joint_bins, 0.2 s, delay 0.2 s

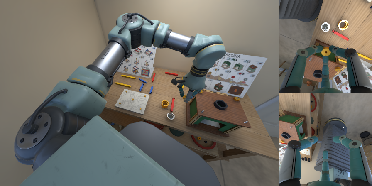R joints 4 124 -8 108 -68 89 -19, 336 -429 322, 0 29 -96, -100 0 0, 49, tips 0 -33 147, 28 16 147, -28 16 146. L joints 105 17 -101 98 -103 94 122, 468 14 212, -3 -7 -100, 31 95 -7, 19, tips 0 19 146, 15 -9 146, -15 -8 146. Torso joints 330. Base. Head 35 50. Camera 88 42 600, 52 37 -77, 57 -82 0

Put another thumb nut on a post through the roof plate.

128 128 128 128 128 128 129 89 128 128 128 128 128 128 128 128 128 127 109 126 109 127 131 130 8 128 128 128 128 128 128 128 128 128 128 128 128 128 128 128
